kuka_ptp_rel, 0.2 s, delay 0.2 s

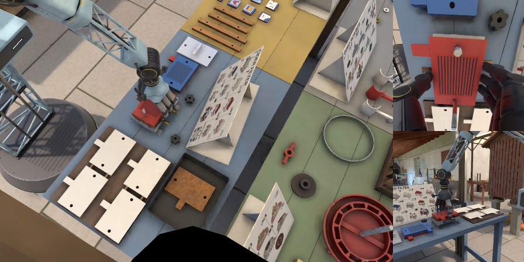R joints -13 48 11 100 -15 34 37, 695 247 76, 0 0 -100, 100 -8 0, 104, tips 0 -70 176, 30 58 178, 0 58 178, -30 58 178. Torso joints 580. Base. Camera 1105 -264 1222, -16 38 -91, 89 45 3

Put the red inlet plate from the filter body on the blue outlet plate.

PTP_REL {A1 0.34, A2 -2.51, A3 0.57, A4 0.03, A5 0.76, A6 2.48, A7 -0.52}
GRIP(89.2)
